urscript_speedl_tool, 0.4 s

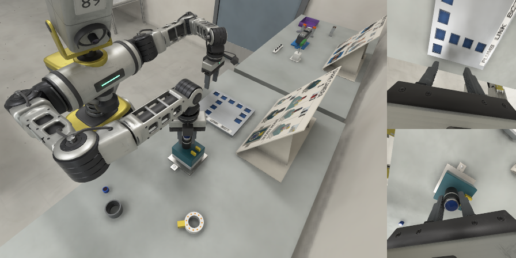R 5 560 425, 1 100 0, 100 -1 6, 33. L 108 558 752, 0 100 0, -57 0 -82, 58. Base. Camera 665, 4 76 65, 100 -5 0

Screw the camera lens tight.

speedl(in_tool([0.000, 0.000, 0.000, 0.00, 0.00, -0.02]), a=5) # right
rq_move(136) # right
speedl(in_tool([0.000, 0.000, 0.000, 0.00, 0.00, 0.00]), a=5) # left
rq_move(120) # left
set_base([0.000, 0.000, 0.000])
